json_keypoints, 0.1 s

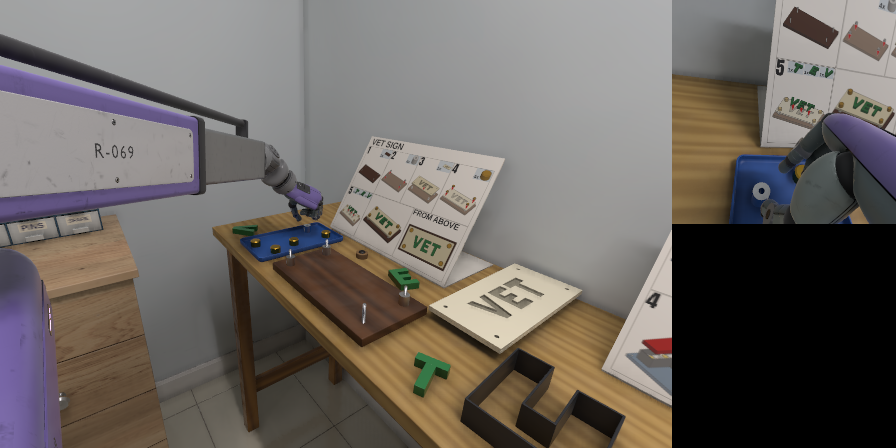R 705 540 56, 20 34 -92, 87 -50 0, 14, tips 14 24 122, 15 71 123, 6 37 87, -9 32 78, -18 32 70. Base. Camera 186 -230 391, 59 73 -36, 78 -62 2
{"arm": {"points": [681.0, 498.9, 166.5, 690.0, 548.8, 56.4, 719.9, 531.6, 56.4], "thumb": [14.5, 24.1, 122.2], "index": [14.9, 70.6, 123.0], "middle": [6.5, 36.6, 86.9], "ring": [-8.8, 31.7, 78.1], "little": [-18.4, 32.1, 70.1]}, "base": [0.0, 0.0, 0.000]}

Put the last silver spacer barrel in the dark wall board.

{"arm": {"points": [682.5, 503.2, 156.7, 690.4, 552.5, 46.2, 720.8, 535.0, 46.1], "thumb": [14.6, 23.9, 122.2], "index": [14.9, 71.5, 123.0], "middle": [6.5, 36.6, 87.0], "ring": [-8.8, 31.5, 77.7], "little": [-18.0, 32.3, 70.7]}}
